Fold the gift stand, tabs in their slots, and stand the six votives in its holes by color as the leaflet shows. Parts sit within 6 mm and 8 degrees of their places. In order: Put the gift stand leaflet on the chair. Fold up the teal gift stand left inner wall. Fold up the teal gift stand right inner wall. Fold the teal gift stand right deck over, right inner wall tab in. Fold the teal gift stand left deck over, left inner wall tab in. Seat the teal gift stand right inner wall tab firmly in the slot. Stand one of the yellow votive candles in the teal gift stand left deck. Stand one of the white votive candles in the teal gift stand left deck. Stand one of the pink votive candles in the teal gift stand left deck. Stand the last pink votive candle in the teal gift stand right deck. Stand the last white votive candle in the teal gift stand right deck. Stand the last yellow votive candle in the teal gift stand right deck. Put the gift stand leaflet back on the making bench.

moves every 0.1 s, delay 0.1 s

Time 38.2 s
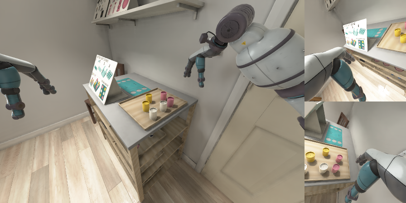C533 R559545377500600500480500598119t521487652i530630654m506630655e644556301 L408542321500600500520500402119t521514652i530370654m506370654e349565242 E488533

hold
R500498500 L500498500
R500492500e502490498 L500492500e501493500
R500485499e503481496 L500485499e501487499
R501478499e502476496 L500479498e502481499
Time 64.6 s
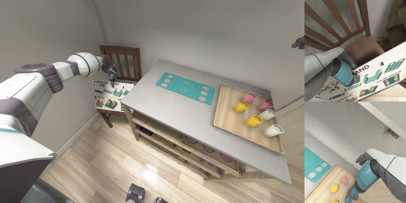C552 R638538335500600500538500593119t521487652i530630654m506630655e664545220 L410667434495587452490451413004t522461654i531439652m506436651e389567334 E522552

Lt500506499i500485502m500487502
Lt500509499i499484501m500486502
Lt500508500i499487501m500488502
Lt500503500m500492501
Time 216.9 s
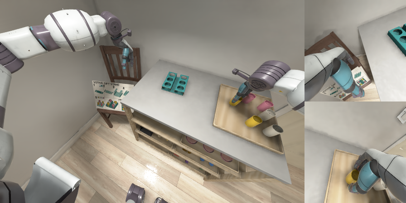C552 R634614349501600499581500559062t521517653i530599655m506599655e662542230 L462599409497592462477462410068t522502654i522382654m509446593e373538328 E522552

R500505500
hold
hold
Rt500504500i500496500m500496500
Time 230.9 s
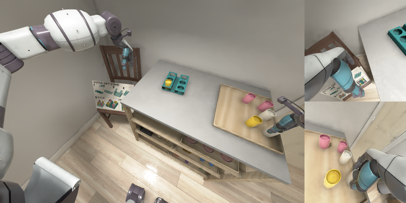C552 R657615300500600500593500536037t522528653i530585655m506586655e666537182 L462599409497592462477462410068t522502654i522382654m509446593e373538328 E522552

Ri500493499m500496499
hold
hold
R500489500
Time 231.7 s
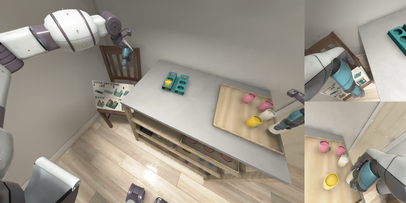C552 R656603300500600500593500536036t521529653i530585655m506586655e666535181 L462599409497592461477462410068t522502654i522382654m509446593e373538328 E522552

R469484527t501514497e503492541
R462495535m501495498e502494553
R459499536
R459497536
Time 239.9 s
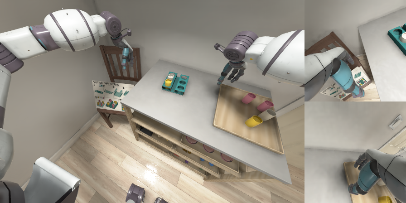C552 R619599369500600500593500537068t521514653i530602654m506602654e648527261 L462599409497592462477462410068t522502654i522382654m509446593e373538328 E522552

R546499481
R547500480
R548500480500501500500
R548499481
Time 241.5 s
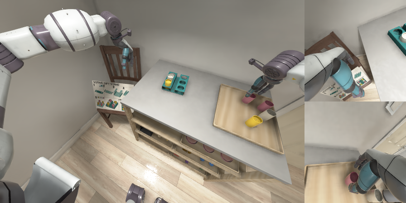C552 R657612354500600499593500536063t521518653i530600654m506601654e661534235 L462599409497592461477462410068t522502654i522382654m509446593e373538328 E522552

R501513499
R501506499
hold
hold
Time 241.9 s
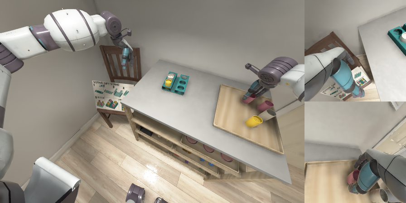C552 R658615354500600500593500536062t521517653i530599654m506600654e661535235 L462599409497592462477462410068t522502654i522382654m509446593e373538328 E522552

Rt500501500i500498500m500498500
Rt500505500i500495500m500495500
Rt500508500i500492500m500492500
Rt500510500i500490500m500490500
Rt500510500i500489500m500490500
Rt500500499i501500500m500499500
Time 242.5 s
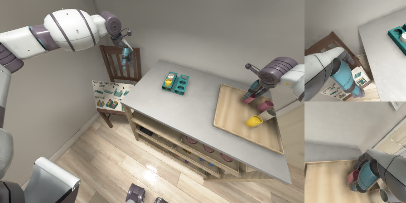C552 R658615354500600500593500536043t521526653i530589654m506589654e661535235 L462599409497592462477462410068t522502654i522382654m509446593e373538328 E522552

Rt500502499i500500499m500501500
Rt501507498i500497499m500499499
Rt501514498i500491499m500494499
hold
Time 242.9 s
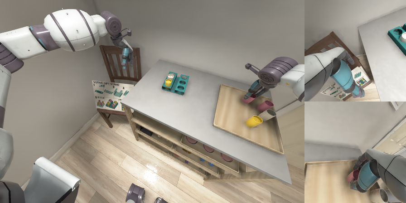C552 R658615354500600500593500536039t522529652i530587654m506589654e661535235 L462599409497592462477462410068t522502654i522382654m509446593e373538328 E522552

Ri500493499
Rt500510499m500495499
R500501500t500508499i499496499m500496499
hold
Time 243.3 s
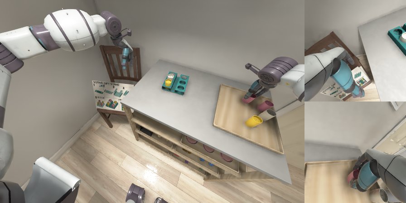C552 R658615354500600500593500536035t522530653i530585654m506587655e661535235 L462599409497592462477462410068t522502654i522382654m509446593e373538328 E522552

hold
R499490499
R498477499e501487497
R497461501t500509498i500495499
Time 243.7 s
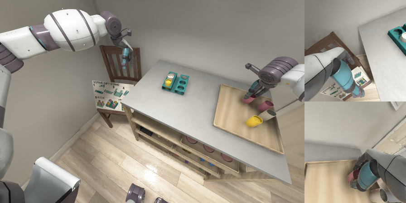C552 R657613354500600500593500536036t522530653i529585654m505587655e661533234 L462599409497592461477462410068t522502654i522382654m509446593e373538328 E522552

R492454503
R478465511t500511498i500494499m501496499
R465482520t500512498i500493499m501495499
R457494525t501512497
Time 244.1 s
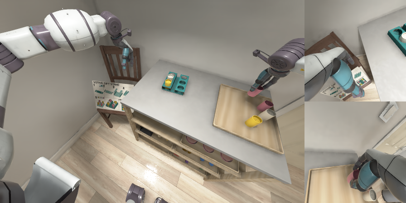C552 R651597358500600500593500536036t521530653i530585654m506587655e659528240 L462599409497592462477462410068t522502654i522382654m509446593e373538329 E522552

R455498527m500494498e483495538
R454500525
R453501523
R454502522500499500500
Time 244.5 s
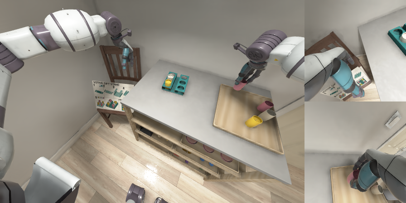C552 R632597368500600500593500536035t522530653i530585654m506587655e651527255 L463599409497592461477462410068t522502654i522382654m509446593e373538328 E522552

R455501524
R456499526
R456498527
R457499524
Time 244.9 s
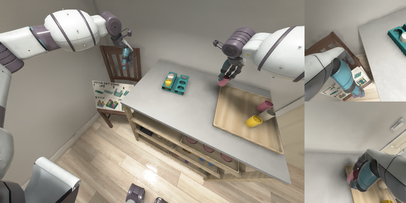C552 R612597379500600500593500536035t522530653i530585654m506587655e641528271 L462599409497592462477462410068t522502654i522382654m509446593e373538328 E522552

R457500522500499500500
R456500522
R455499524
R453501525
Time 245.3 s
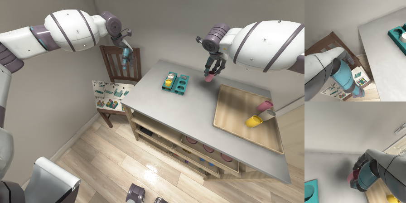C552 R595597388500600499593500537035t522530653i530585654m506587655e632529281 L462599409497592462477462410068t522502654i522382654m509446593e373538328 E522552

R453502525
R453501523
R454498523
R455496523
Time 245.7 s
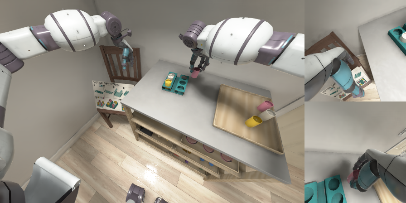C552 R575598398500600499593500537035t522530653i530585654m506587655e616530294 L462599409497592461477462410068t522502654i522382654m509446593e373538328 E522552

R455496524
R455500525501499500500
R456504524
R464507518
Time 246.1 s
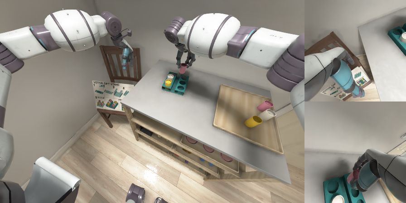C552 R553597410500600499593500538035t522530653i530585654m506587655e592531307 L462599409497592462477462410068t522502654i522382654m509446593e373538328 E522552

R473508512
R486506506
hold
hold
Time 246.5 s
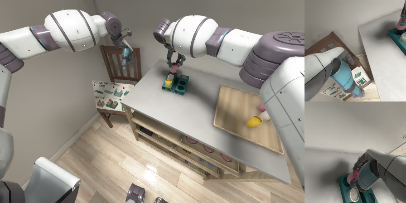C552 R543600415500600499593500538035t522530653i530585654m506587655e584533310 L463599409497592461477462410068t522502654i522382654m509446593e373538328 E522552

hold
R500505501
R500511502
R500514501
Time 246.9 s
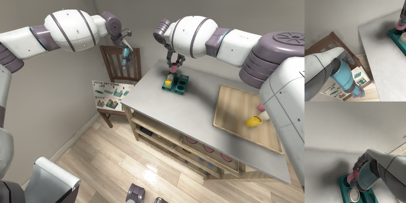C552 R543601415500600500593500538035t522530653i530585654m506587655e583534311 L463599409497592462477462410068t522502654i522382654m509446593e373538328 E522552

R501513501
R500513500
R500514500
R500515500
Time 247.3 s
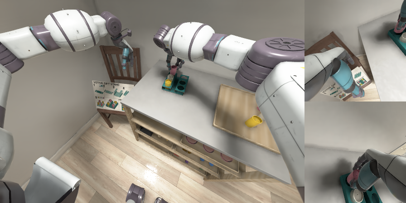C552 R543608416500600500593500538035t522530653i530585654m506587655e583537311 L462599409497592462477462410068t522502654i522382654m509446593e373538328 E522552

R501515500
R501515500
R501515500
R500511499
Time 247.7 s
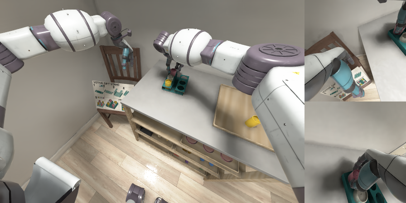C552 R544614416500600500593500538035t522530653i530584654m506587655e582541311 L462599409497592462477462410068t522502654i522382654m509446593e373538328 E522552

R500505499
R501501500
hold
hold
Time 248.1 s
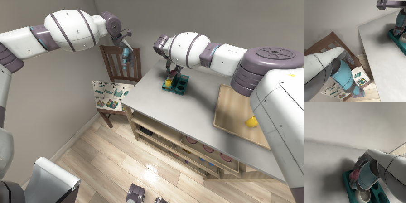C552 R544616416500600500593500538035t522530653i530584654m506587654e582542311 L462599409497592462477462410068t522502654i522382654m509446593e373538328 E522552

hold
Rt500506499i500497499m500498499
Rt500501500i500501500m500500501
Rt500499500m500501500
Ri500501500m500501500
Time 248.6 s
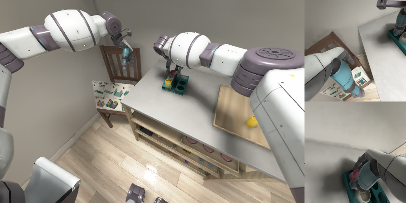C552 R544616416500600500593500538038t521528653i530585654m505588655e582542311 L462599409497592462477462410068t522502654i522382654m509446593e373538328 E522552

R500501500i500501500
Rt500499500i500502500m500502500
Rt500495500i500505500m500505500
Rt500491500i500508500m500507500
Rt500494500i500507500m500505500
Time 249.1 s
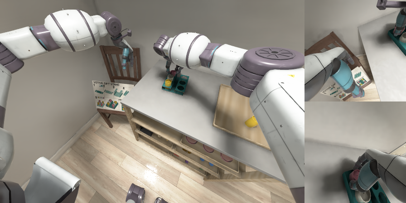C552 R544617415500600500593500538042t521526653i530588654m505590655e582542310 L462599409497592462477462410068t522502654i522382654m509446593e373538328 E522552

hold
hold
hold
R500494500t500498500i500502500m500502499
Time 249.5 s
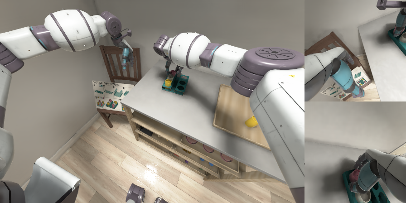C552 R544617415500600500593500538054t521520653i530595654m505595655e582542310 L462599409497592462477462410068t522502654i522382654m509446593e373538328 E522552

R501483501
R508473496t500497500i500503500m500503500
R519467487499500500500t500495500i500506500m500505500
R532470479
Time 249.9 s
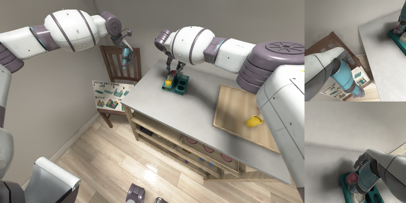C552 R548606413500600500593500538062t521517653i530599654m505599654e588535309 L463599409497592461477462410068t522502654i522382654m509446593e373538328 E522552

R541479474
R546490471
R547496471499499500500
R546500472
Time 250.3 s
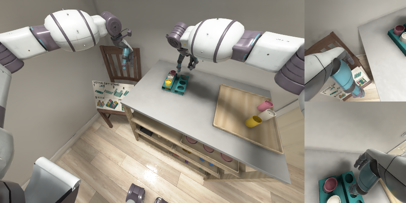C552 R564600403500600500592500538067t521515653i530602654m505602654e604531302 L462599409497592462477462410068t522502654i522382654m509446593e373538328 E522552

R545501473
R545501473
R545500474499499500500
R545499475
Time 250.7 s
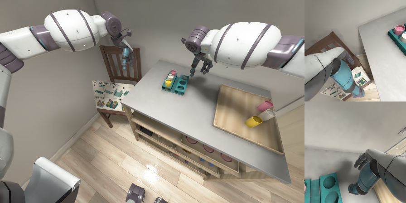C552 R586600390501600500592499540067t521515653i530602654m505602654e627529286 L462599409497592461477462410068t522502654i522382654m509446593e373538328 E522552

R545499476
R545499476
R545498474500499501500
R545498473
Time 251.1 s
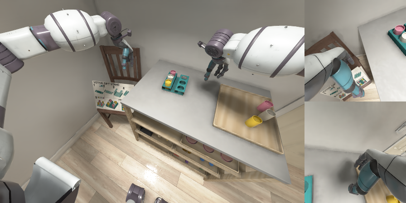C552 R605600379500600500591500541067t521514653i530602654m505602654e641528271 L462599409497592461477462410068t522502654i522382654m509446593e373538328 E522552

R546499471
R545500471
R545502471499499500500
R545503472
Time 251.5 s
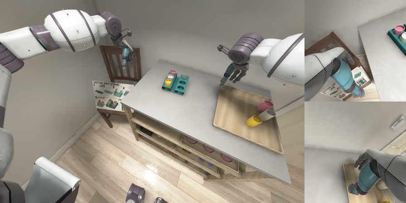C552 R622600368500600500591500541067t521514653i530602654m505602654e650528258 L462599409497592462477462410068t522502654i522382654m509446593e373538328 E522552

R545502472
R545501472
R546501472500499500500e516498459
R546501473
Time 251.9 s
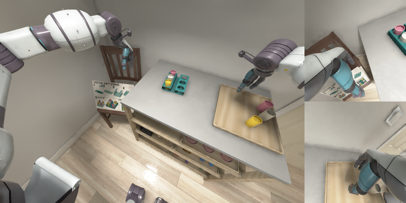C552 R642600356500600499591500542067t521514653i530602654m505602654e659529240 L462599409497592462477462410068t522502654i522382654m509446593e373538328 E522552

R545499475
R545497476
R545497474500499500500
R540498476
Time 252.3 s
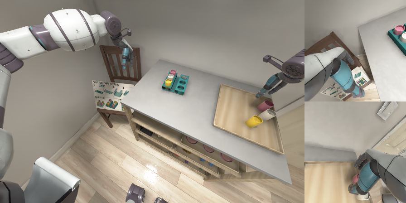C552 R664599343500600499590500543067t521514653i530602654m505602654e665529219 L462598408497592462477462410068t522502654i522382654m509446593e373538328 E522552

R532500480e504498475
R521501487
R510500495
hold
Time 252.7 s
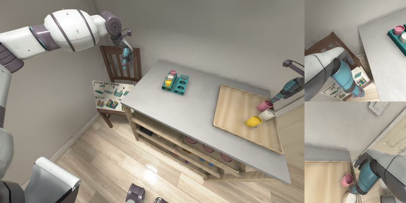C552 R674600337500600499590500544067t521514653i530602654m505602654e666529212 L462599409497592462477462410068t522502654i522382654m509446593e373538328 E522552

R499500501
hold
R499508501t500502500
R497522503t500506500i500497500m500499500
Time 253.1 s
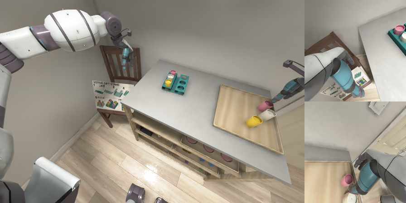C552 R674601337500600499590500544067t521515653i530602654m505602654e666530212 L463599409497592462477462410068t522502654i522382654m509446593e373538328 E522552

R497531504t500502500i500498500
R497531503t500502500
R498524501t500499500i500499500m500498500
R500517499
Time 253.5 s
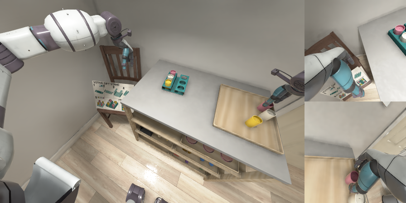C552 R673613338500600499590501544062t521518653i530600654m505600654e666534214 L462599409497592461477462410068t522502654i522382654m509446593e373538328 E522552

R501509500
R500504500
hold
R500500500t500501500i500498500m500499500
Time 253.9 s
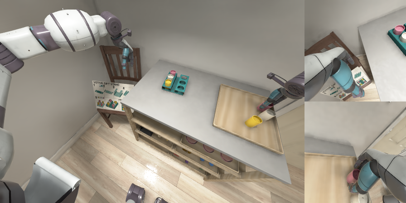C552 R673616338500600499590500544062t521517653i530599654m505599654e666535215 L462599409497592462477462410068t522502654i522382654m509446593e373538328 E522552

Rt500505500i500495500m500495500
Rt500508500i500492500m500492500
Rt500510500i500490500m500490500
Rt500510500i500489500m500490500
Rt500499500i500499500m500501500
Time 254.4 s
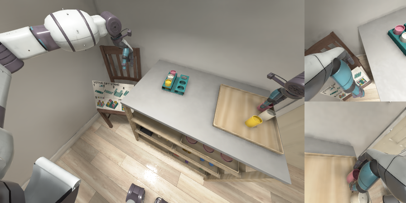C552 R673616338500600499590500544042t521526653i530589654m505589654e666535215 L462599409497592462477462410068t522502654i522382654m509446593e373538328 E522552

Rt500503500i500498500m501500500
Rt501509498i500495498m501498499
Rt501514497i500491498m500494499
hold
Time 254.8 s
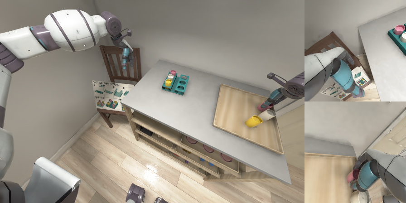C552 R673616338500600499590500544037t521530653i530587654m506588654e666535215 L462599409497592462477462410068t522502654i522382654m509446593e373538328 E522552

Rt501511498i499491498m500495499
hold
hold
R500490501
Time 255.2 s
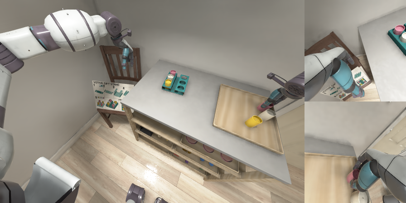C552 R673616338500600499590500544036t522530653i530586654m506587654e666535215 L462599409497592462477462410068t522502654i522382654m509446593e373538328 E522552

R499477502
R496461502e500484499
R491454502
R476463509500499500500
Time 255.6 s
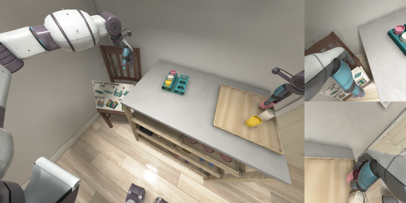C552 R672604339500600500590500543036t522530653i530586654m506587654e666529214 L462599409497592461477462410068t522502654i522382654m509446593e373538328 E522552

R460481515500498500500
R450494519499498500500
R448499519499498500500e493495531
R448501518499498500500e492495532
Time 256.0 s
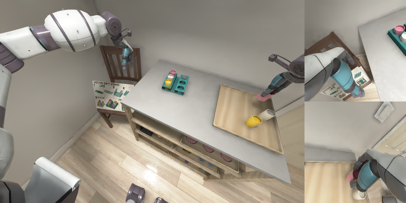C552 R654596345500600500589500546036t522530653i530586654m506587654e664528224 L462599409497592461477462410068t522502654i522382654m509446593e373538328 E522552

R449499517500498500500e491498532
R449499517500498500500e489497534
R449498517500498500500t500512498i500492499
R448500517500498500500
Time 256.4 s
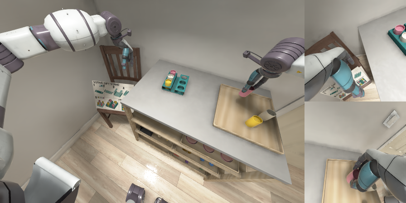C552 R635596352501600500588500548036t522530653i530586654m506587654e660526235 L462599409497592462477462410068t522502654i522382654m509446593e373538328 E522552

R448502518499498500500
R448501518499498501500
R448500517500498501500
R446500518500498500500e478497538
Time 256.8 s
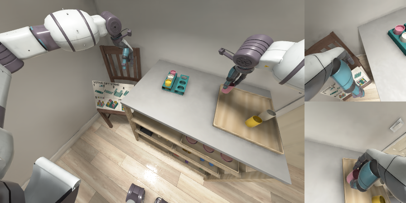C552 R610597360500600499586500551036t521530653i530586654m506587654e651527255 L462599409497592461477462410068t522502654i522382654m509446593e373538328 E522552

R444501519500498500500e473497542
R446500519500498500500
R448500518500497500500
R450499517
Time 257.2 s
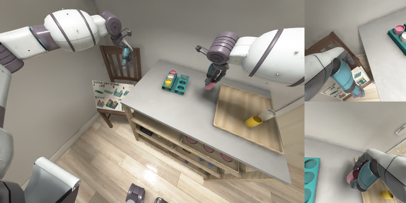C552 R586597368500600499585500553036t521530653i530586654m506587654e640526272 L462599409497592461477462410068t522502654i522382654m509446593e373538328 E522552

R450501516500498500500
R449502516
R450503516500498500500
R458506514
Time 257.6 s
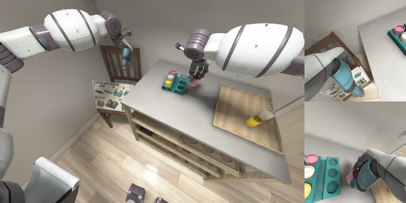C552 R567597375500600499583500555036t521530653i530586654m506587654e629527284 L462599409497592462477462410068t522502654i522382654m509446593e373538328 E522552

R469509510
R484506504
hold
hold
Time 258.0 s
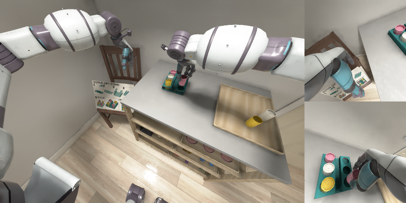C552 R553600379501600499583500556036t521530653i530586654m506587654e619529292 L462599409497592461477462410068t522502654i522382654m509446593e373538328 E522552

R501500500
R500501500
R501506498
R502511495
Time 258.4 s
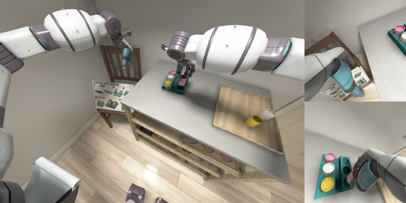C552 R553600379500600499583500556036t521530653i530586654m506587654e619530292 L462599409497592462477462410068t522502654i522382654m509446593e373538328 E522552

R502513496
R501512498
R500512500
R499513501
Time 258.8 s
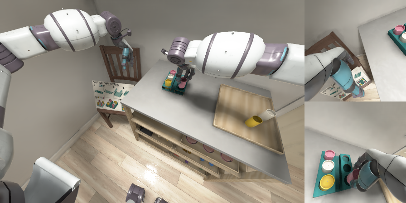C552 R554605378500600499583500556036t521530653i530586654m506587654e620532292 L462599409497592462477462410068t522502654i522382654m509446593e373538328 E522552

R499515501
R500516500
R501514499
R501512498
